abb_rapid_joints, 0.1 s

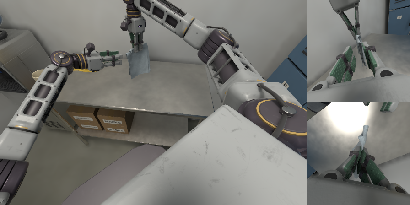R joints 80 48 -60 75 77 -109 -68, 662 -382 1025, -1 0 -100, 100 2 -1, 3. L joints 61 0 -52 60 -76 52 -60, 663 -257 1014, 2 -97 -26, -100 -2 0, 30. Torso joints 291. Camera 88 -49 1371, 50 -39 -77, -61 -79 0
T_ROB_R: MoveAbsJ [79.6,47.9,-60.0,74.9,76.8,-109.4,-68.1], vmax, fine, tool0;
T_ROB_R: g_MoveTo 3.1;
T_ROB_L: MoveAbsJ [60.6,-0.4,-51.8,60.0,-76.2,51.8,-60.5], vmax, fine, tool0;
T_ROB_L: g_MoveTo 29.6;
Set_torso [291.3];

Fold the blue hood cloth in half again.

T_ROB_R: MoveAbsJ [79.6,47.8,-60.1,74.7,76.7,-109.4,-68.2], vmax, fine, tool0;
T_ROB_R: g_MoveTo 0.0;
T_ROB_L: MoveAbsJ [60.6,-0.4,-51.8,59.9,-76.2,51.8,-60.5], vmax, fine, tool0;
